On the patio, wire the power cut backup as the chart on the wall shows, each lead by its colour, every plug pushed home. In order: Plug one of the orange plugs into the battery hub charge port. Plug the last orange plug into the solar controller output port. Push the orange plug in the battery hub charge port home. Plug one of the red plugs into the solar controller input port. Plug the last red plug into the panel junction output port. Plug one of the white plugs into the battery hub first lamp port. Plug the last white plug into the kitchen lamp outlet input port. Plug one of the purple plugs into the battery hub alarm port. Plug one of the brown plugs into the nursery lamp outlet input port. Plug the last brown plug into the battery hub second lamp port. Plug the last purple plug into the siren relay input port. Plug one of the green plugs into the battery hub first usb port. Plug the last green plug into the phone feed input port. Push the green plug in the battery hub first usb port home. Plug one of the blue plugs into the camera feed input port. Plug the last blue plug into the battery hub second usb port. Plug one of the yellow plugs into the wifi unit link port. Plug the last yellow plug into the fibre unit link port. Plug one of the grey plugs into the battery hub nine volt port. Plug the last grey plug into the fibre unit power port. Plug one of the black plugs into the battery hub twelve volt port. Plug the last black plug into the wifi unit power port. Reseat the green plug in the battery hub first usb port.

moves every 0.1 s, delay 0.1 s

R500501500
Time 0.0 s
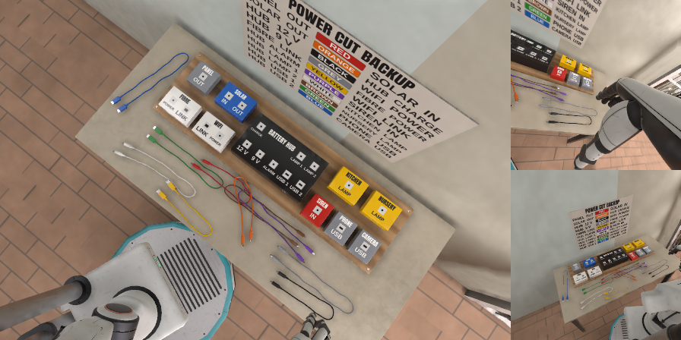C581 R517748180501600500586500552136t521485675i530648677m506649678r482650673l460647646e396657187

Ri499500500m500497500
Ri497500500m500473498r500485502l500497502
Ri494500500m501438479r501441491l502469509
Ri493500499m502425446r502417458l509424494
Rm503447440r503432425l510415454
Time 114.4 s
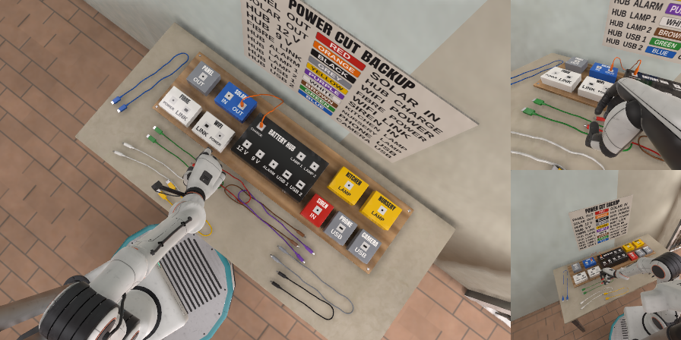C581 R443806306467591527561499580008t525545655i525588657m509562605r486557594l470555585e419663214

hold
R500502499t500501500
R500504499
R501507499500499500500
R501509499
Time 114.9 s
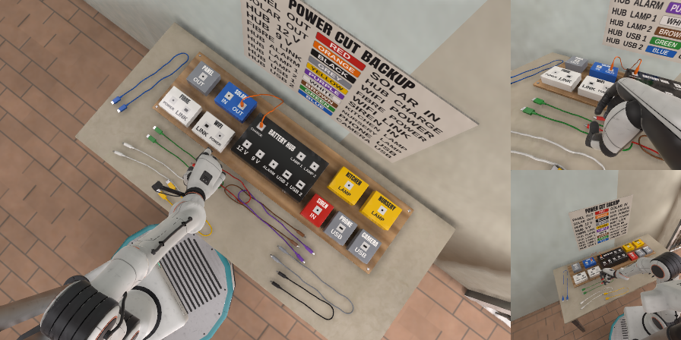C581 R443807306467591526560499580007t525546655i525588657m509562605r486557594l470555585e420664214

R500512499499499500500
R500513499499498500500
R501514499500498500500
R501514499500498499500
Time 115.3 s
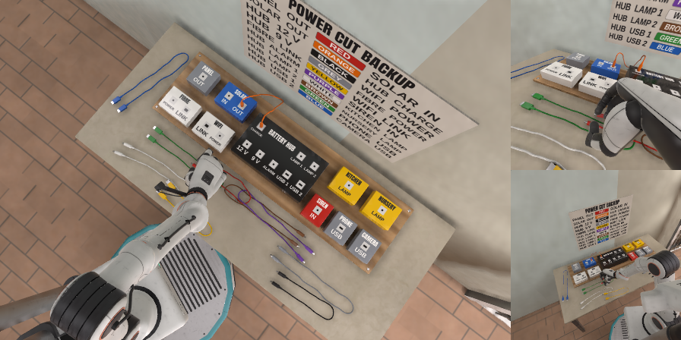C581 R444812306466591525558500581007t525546655i525588657m509562605r486557594l470555585e422666218

R501513499
R501511499500499500500
R501507499
R500505500500499500500
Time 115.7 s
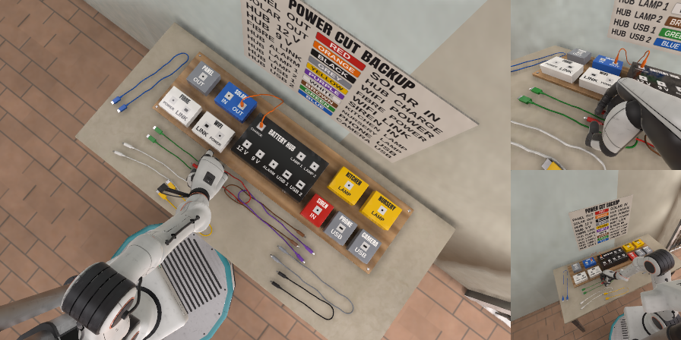C581 R444816305466591524556500583007t525546655i525588657m509562605r486557594l470555585e426668222

hold
hold
hold
Ri500499500
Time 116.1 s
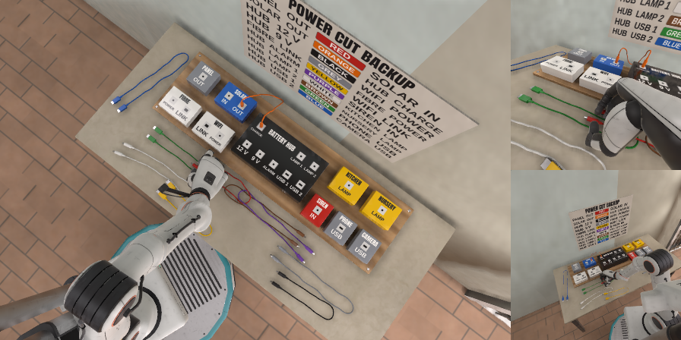C581 R444817305466591524556500583007t525546655i525587656m509562605r486557594l470555585e426669223

hold
Ri499499500
R500502499
hold
R500503499
hold
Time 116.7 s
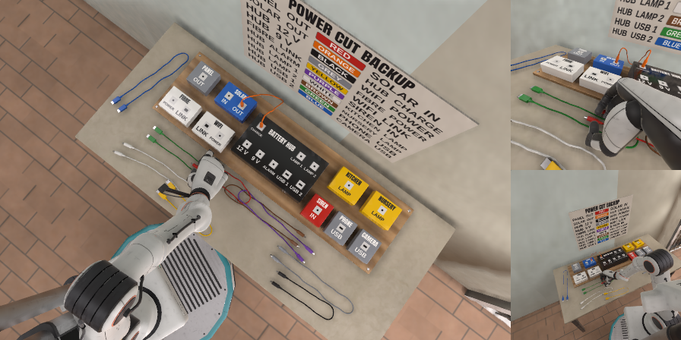C581 R444817305466591524556500583007t525546655i525586656m509562605r486557594l470555585e426669223

R500502500
Ri499501501
hold
hold
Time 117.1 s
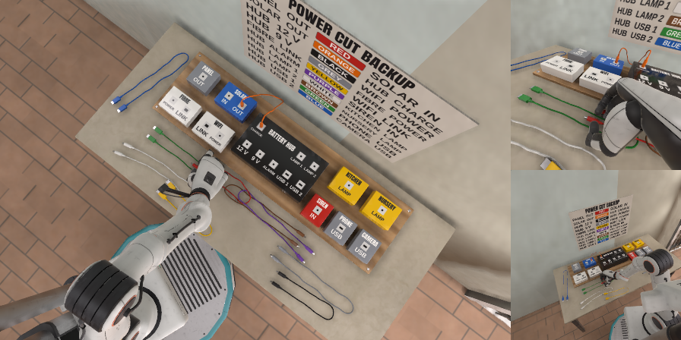C581 R444817305466591524556499583006t525546655i525586656m509562605r486557594l470555585e426669223

hold
hold
R500503499501500499500t500503499i501498499r500500499l500500499
R500503499503500499500t500506497i501494497m500500496r500500496l500501497
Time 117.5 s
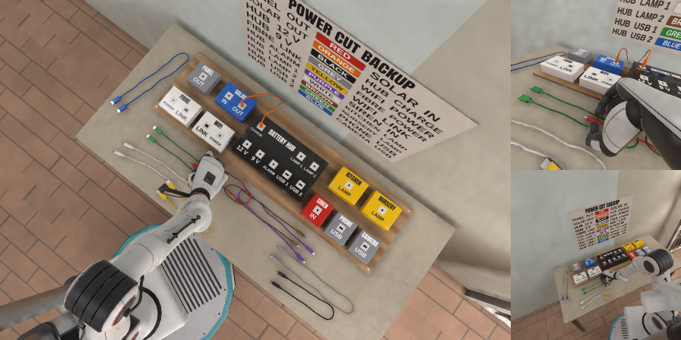C581 R444817305466591524556499583006t525547655i525586657m509562605r486557594l470555585e426669223

R499502499504500498500t501509496i502492496m500500495r500500496l501501496
R499501499504500497500m500500495r500500496l501501496
R499502498505500496500t499496502i499504503m500500503r500500503l500500502
R499503498505500497500m500499505r500500503l500500503
